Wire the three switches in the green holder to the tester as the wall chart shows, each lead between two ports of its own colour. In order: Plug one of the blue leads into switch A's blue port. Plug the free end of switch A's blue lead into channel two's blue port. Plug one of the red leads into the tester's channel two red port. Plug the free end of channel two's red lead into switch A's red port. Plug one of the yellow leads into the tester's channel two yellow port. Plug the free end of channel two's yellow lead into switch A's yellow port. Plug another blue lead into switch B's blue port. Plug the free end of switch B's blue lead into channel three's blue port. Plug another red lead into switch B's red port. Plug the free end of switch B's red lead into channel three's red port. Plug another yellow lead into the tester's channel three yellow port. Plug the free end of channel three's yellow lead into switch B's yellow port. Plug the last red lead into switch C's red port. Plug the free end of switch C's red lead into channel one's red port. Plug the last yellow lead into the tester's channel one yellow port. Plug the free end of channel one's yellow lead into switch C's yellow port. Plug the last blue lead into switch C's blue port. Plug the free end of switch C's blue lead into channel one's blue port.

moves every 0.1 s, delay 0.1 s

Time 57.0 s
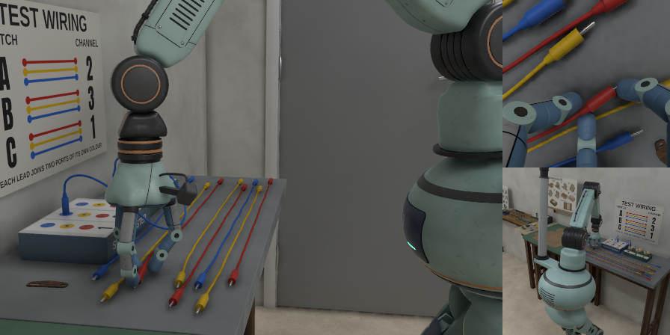C512 R464572421500600496407498462029t500486647i535520646m489507647e517443443

hold
Ri498499500
Rt500506500m504497500
Ri498499501
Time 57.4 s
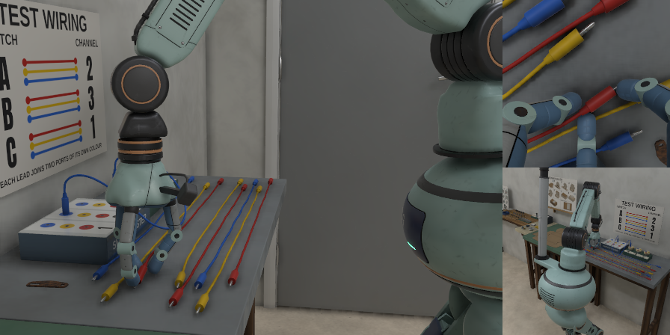C512 R464572421500600495407498462029t500486647i534520646m489507647e517443443

hold
Rm503498500
Rt500504499m504497499
Rt500505498m505496498
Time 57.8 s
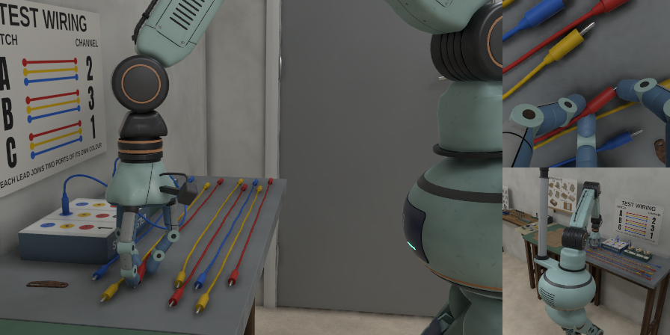C512 R464572421500600495407498462023t500491647i534520647m491505647e517443443

Rt500506498i498498499m506495497
Rt500505497m507495496
Rt500502498i499498498
hold
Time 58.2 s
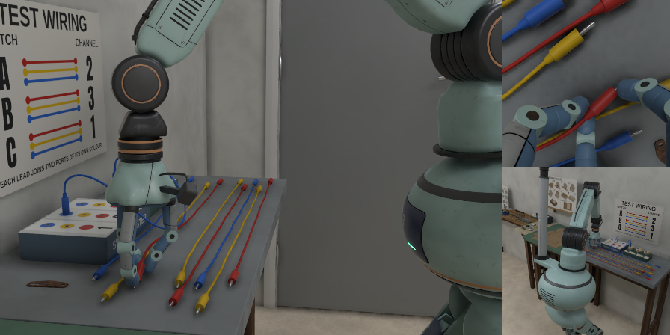C512 R464572421500600495407498462017t500495646i535520647m496502646e517443443

R500501500501500500500t500498501i499500500m498501501
Ri499500501
Ri497500502
hold
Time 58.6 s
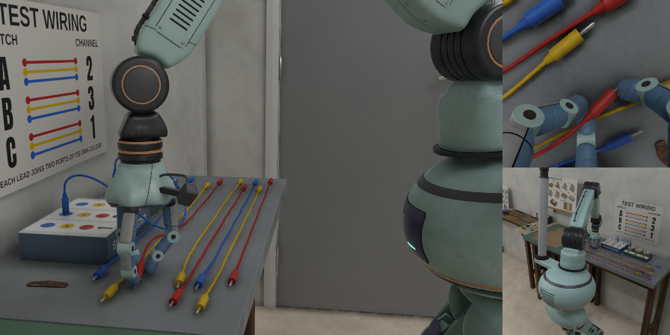C512 R464572421500600496407498462021t500492647i535520646m493504647e517443443

Ri496499502
R501500501492500501500i496498501
R502499502481500502500i496498499
R501497503474500503500i498498497
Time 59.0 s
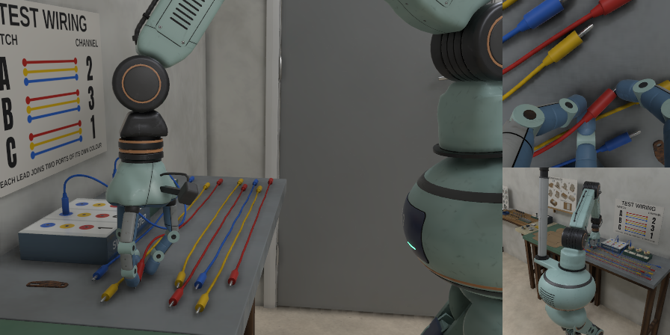C512 R464572421499600494408497462021t500492647i534520648m493504647e517443444

R500497503471500504500i502500497
R499498503470500504500
R498498503469500505500i503502501
R498498502467501505500i502501501
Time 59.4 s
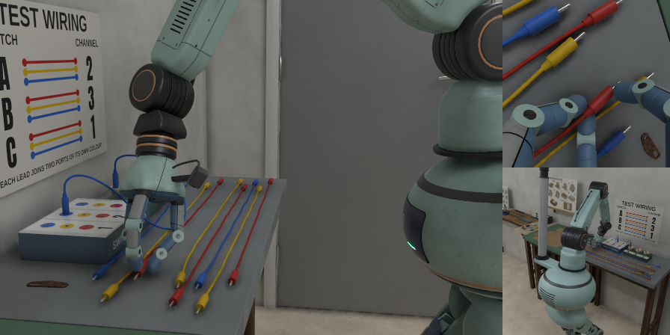C512 R465571421495588453408477468020t500492647i532519645m493504647e515443457

R498499503466501505500
R498500504470500505500
R499500503483500503500
hold
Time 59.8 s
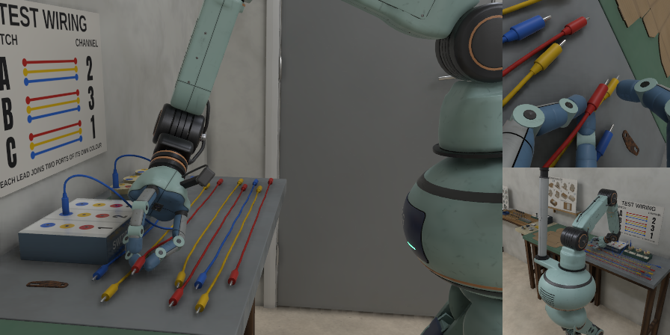C512 R464570421490558419410460483021t500492647i534520646m493504647e508455469

R500499500498500501500
R500500500
hold
Ri495497501
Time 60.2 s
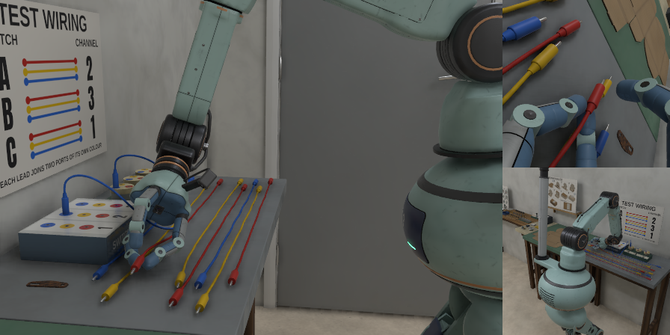C512 R464570421489553416411457485021t500492647i534520646m493504647e507457471

Ri493496503
hold
Ri492496502
Ri490494500
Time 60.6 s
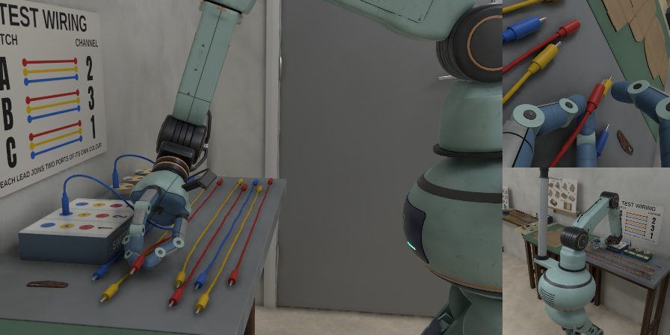C512 R464570421489553416411457485017t500492647i529517649m493504647e507457471

Ri489494499
Ri488493498
Ri491495498
hold
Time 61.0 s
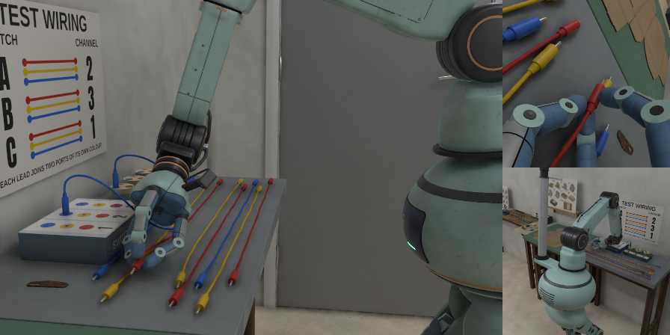C512 R464570421489553416411457485009t500492647i518510648m493504647e507457471

Ri492495497
Ri490494495m501501498
Rt500502499i487492493m502501498
Ri488492492m503501497
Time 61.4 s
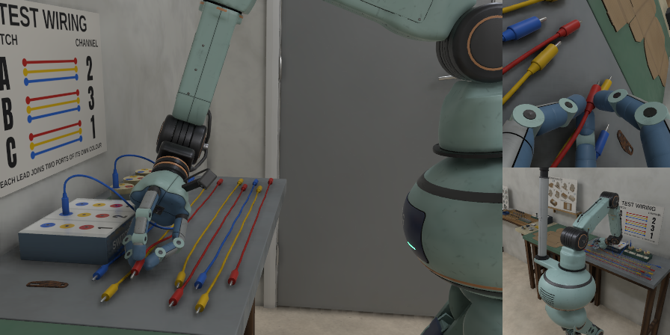C512 R464570421489553416411457485006t500491647i513508647m492504647e507457471

Rt500504498m504501498
R500499500t500503499i499499500m501500500
R500489500503502499500t500507496i494496497m506497497
R500476499506503498500t500511494i490493494m511494494
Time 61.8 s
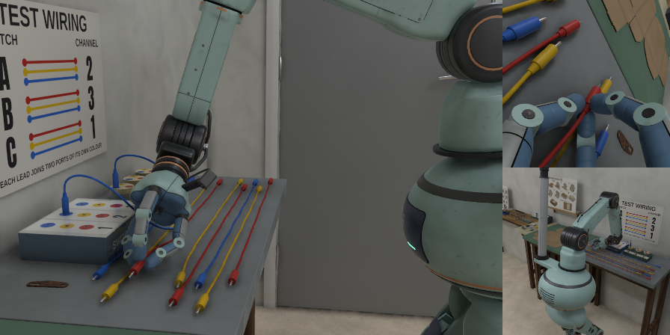C512 R464570421489553416411457485005t500490647i511507646m492504646e507457471

R499461500510505497500t500512494i487492493m512493493
R498451503515506495500i486491492m512493492
R497441507520508493500t500513493i485490490m514492491
R495436512524510491500t500514492i483489489m515491490
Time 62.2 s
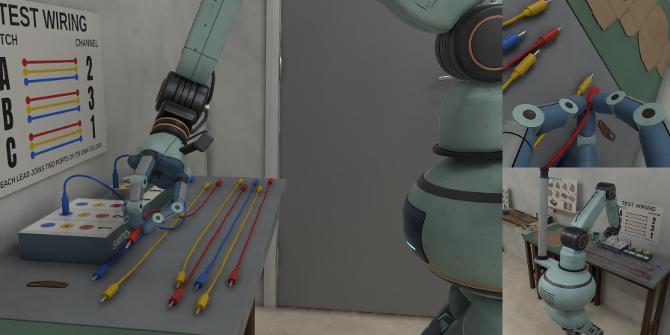C512 R463554422486565426408464486003t500492647i511508647m493504646e518439467

R488436519527512491500m516491489
R479442527528512491500i483489489
R470457536529512491500
R464476544529513491500
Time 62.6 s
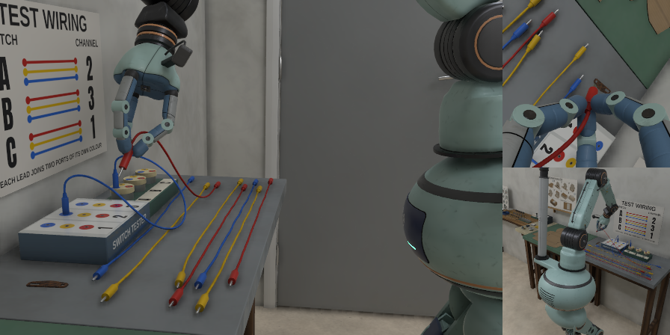C512 R459528431486589457402481491002t500492646i511507646m494504645e536420462

R464503546525512492500
R468526544521510493500
R478541531514506496500
R488546516508503498500
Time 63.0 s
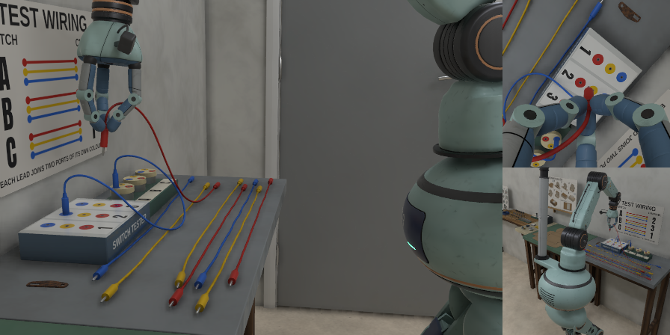C512 R445527450494600493400494503000t500493646i509507646m496503644e527428460

R496540506
R499531501502500500500
R500517500
R500506500t500509495i489492493m509495494
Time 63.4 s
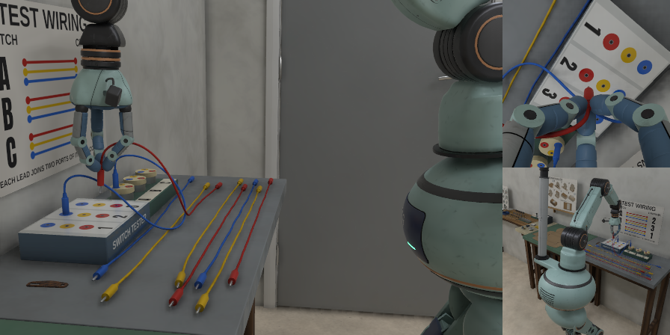C512 R442542455496600500400496506000t500493646i509507646m496503644e519437460

hold
hold
hold
R501507499
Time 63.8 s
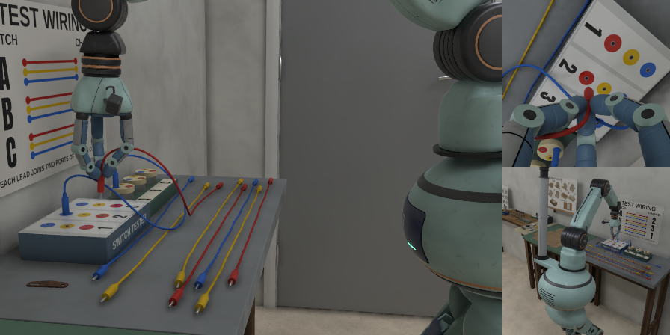C512 R442545455495600501400495505000t500493646i510507646m495503644e519438459

R503512498
R502513498
R500509500
R499505501
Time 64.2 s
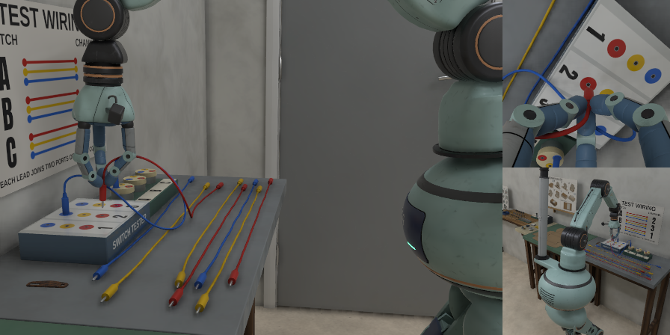C512 R442549454496600501400495505000t500493646i510507646m495503644e518439459

hold
hold
R500502500
R500504501
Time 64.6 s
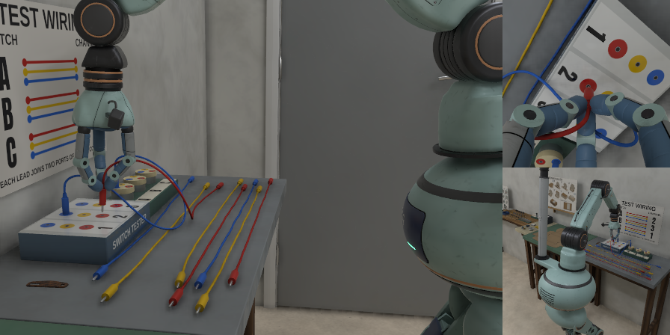C512 R442550454495600501400495505000t500493646i510507646m495503644e517440459

R499504501
R499503500
R499502500
R499503500
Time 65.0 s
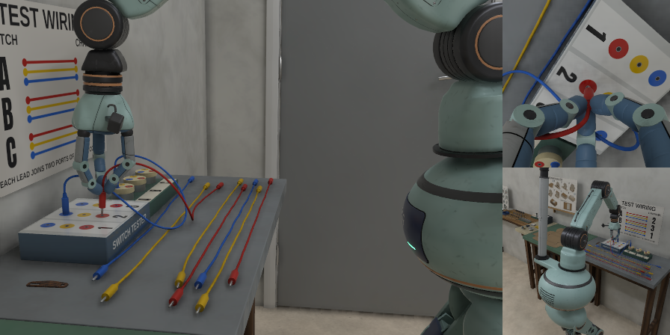C512 R442552454495600501400495505000t500493646i510507646m495503644e516441459

R500503501
R500503500
R499503500
R498505501t500510495i488492493
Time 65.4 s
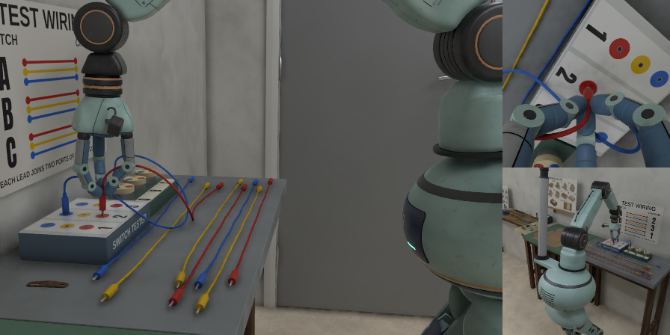C512 R442553455495600501400495505000t500493646i510507646m495502644e516441459

R499506502t500511494i487491492m511494493
R499508501t500513493i485490490m513493491
R499510500i484489490
R500512499
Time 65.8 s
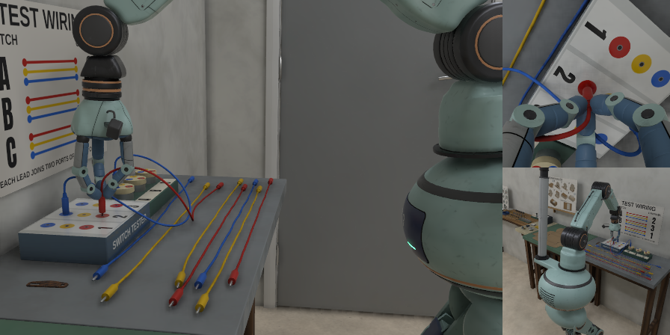C512 R441554455495600501400495505000t500493646i510507646m496502644e515442459

R500511499t500513493
hold
hold
R499501500
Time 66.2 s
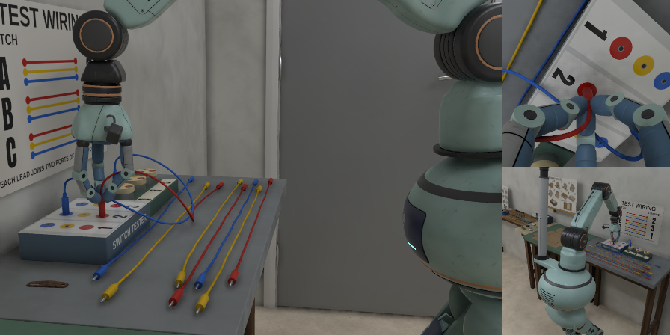C512 R441556455495600501400495505000t500493646i509508646m496502644e515443459

hold
hold
hold
R500500500
hold
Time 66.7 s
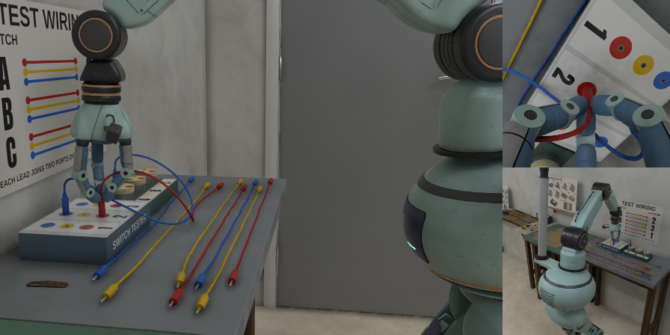C512 R441556455495600501400495505000t500493646i509508646m496502644e515443459

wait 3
R500503500t500510494i487490491m511494493
R500506499t500500498i496495496m501500498
R500507499t500490500i505501500m490506502
R500507500t500487501i508502501m488508503
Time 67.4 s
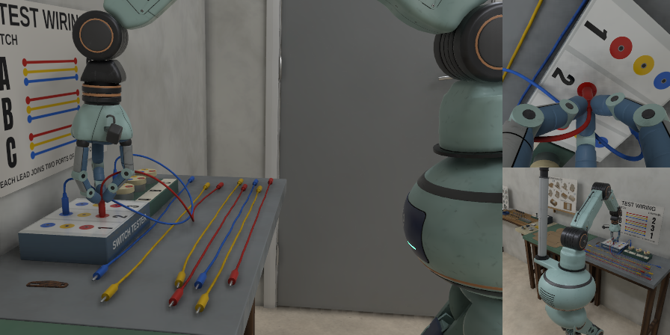C512 R441556455495600501400495505001t500492645i510508645m495502644e515443459

R500506500t500486502i509503502m487509503
Rt500492501i507502502
Rt500498500i502501500m497502500
Rt500501500
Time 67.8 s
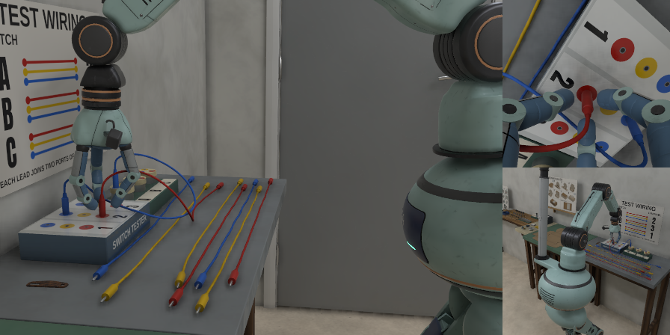C512 R441558455495600501400495505026t500478647i518510647m482511646e514444459

Rt500502500m501499500
R500499500
R500494500
R500489499
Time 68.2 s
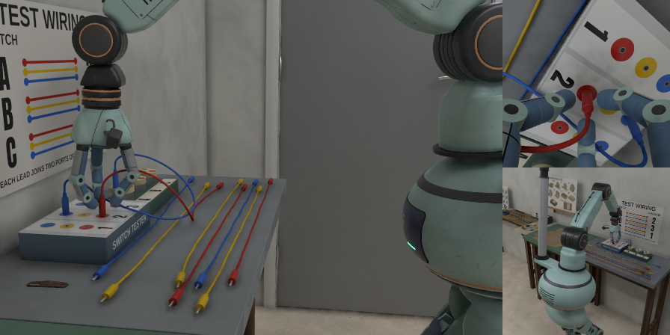C512 R441557455495600501400495505024t500480647i517510646m483510646e514444459

R500479500
R500468502500499500500
R504456509500494500500
R510447520501487499500
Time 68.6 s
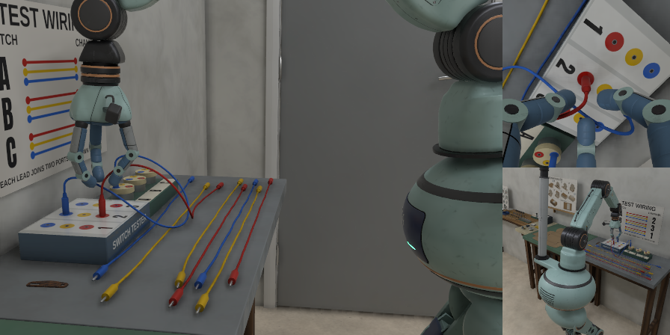C512 R441546456495600501400495503024t500480647i517510646m483510646e517440460

R517454534501479498500
R524471547501473498500
R528486557501469497500
R530496562502469497500
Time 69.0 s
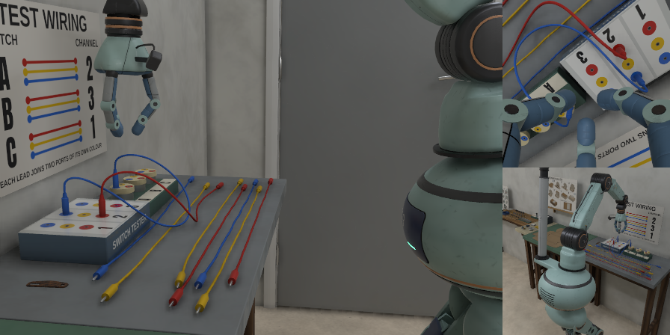C512 R449529472496600501405497470024t500480647i517510646m483510646e528428466

R530502563502470498500
R530505562502470498500
R531509561502471498500
R531513557502473497500
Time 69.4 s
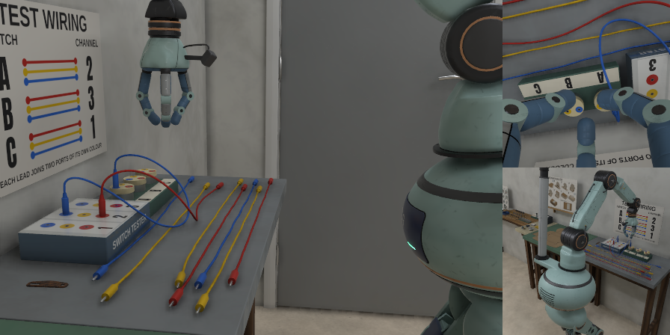C512 R462530499498600501428500431024t500480647i517510646m483510646e534423476

R530519556502474498500
R528524556502475498500
R526533553502477498500
R523542546502480499500
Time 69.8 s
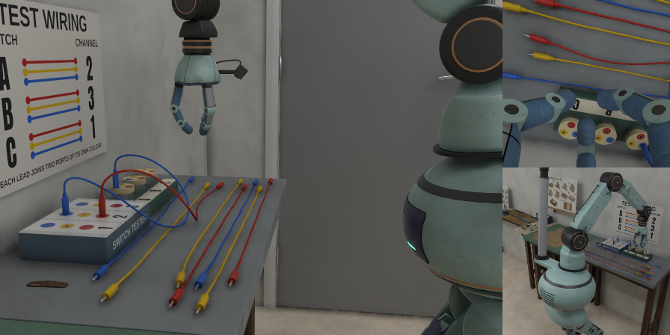C512 R475539524500600503459503409024t500480647i517510646m483510646e536424486

R518547535502485499500
R512547524502490499500
R506538513501495500500
R503527505501498500500
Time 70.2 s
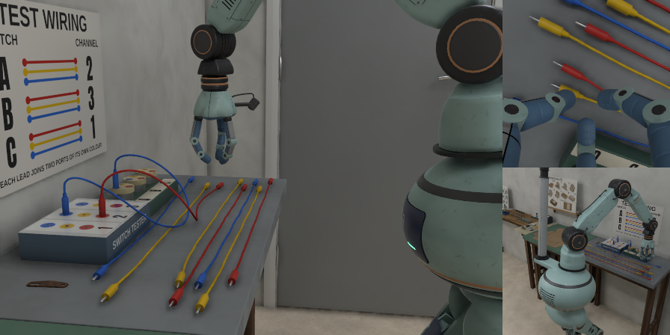C512 R482558537501600504478504403024t500480647i517510646m483510646e532433497

R501516502501499500500
R500506500
hold
hold
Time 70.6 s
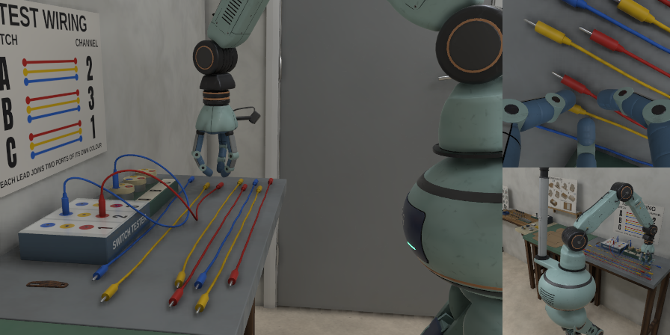C512 R482564538501600505479505402024t500480647i517510646m483510646e529438500

R500500500t500497500i499499500
Rt500494499i496498500m504498500
Rt500494499
Rt500492500i496498501
Rt500491501i497498500m503498500
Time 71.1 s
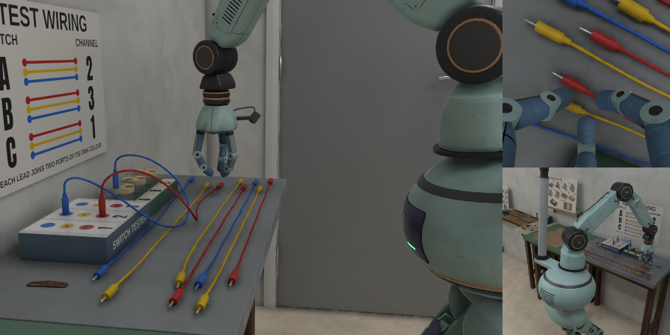C512 R482564538501600505479505402024t500476646i516509646m484509646e529437500

Rt500490501
Rt500490500
hold
hold
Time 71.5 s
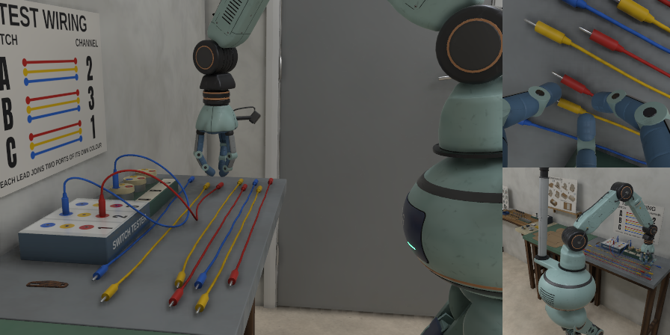C512 R482564538501600505479505402027t500464647i512507646m488507646e529437500

Rt500499500
hold
hold
R499510501500501500500
R498520502
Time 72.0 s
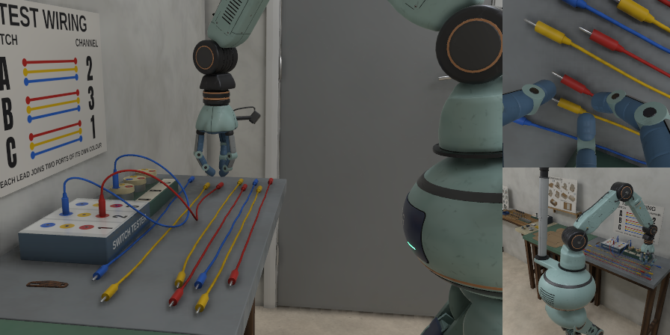C512 R482564538501600505479505402029t500461646i512507646m488507646e529437500

R498520502500501500500
R499514501
R500509500
R500506500
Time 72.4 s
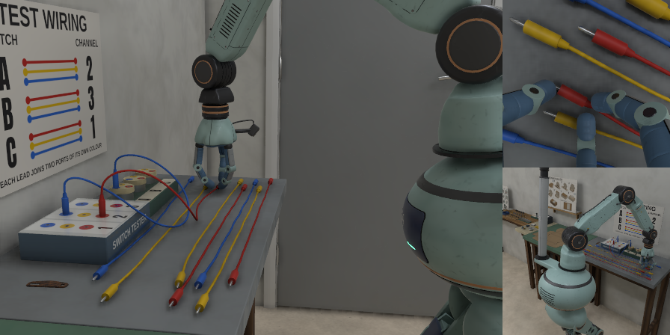C512 R482572539501600505478505403029t500461646i512507646m488507646e526442502

hold
hold
Rt500501500i496498500m504498500
hold
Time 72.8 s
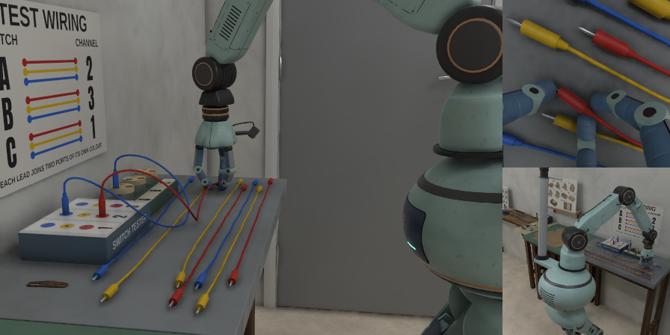C512 R482572539501600505478505403028t500460646i512507646m488507646e526443502

Rt500502501i496498500
Ri496498500m504497500
Ri496498500m504497500
Ri496498500
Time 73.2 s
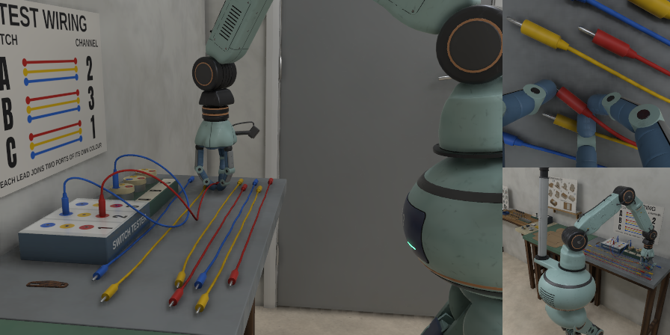C512 R482572539501600505478505403023t500461647i508505647m492505647e526443502

hold
hold
hold
Rt500500498i500500499m499501499
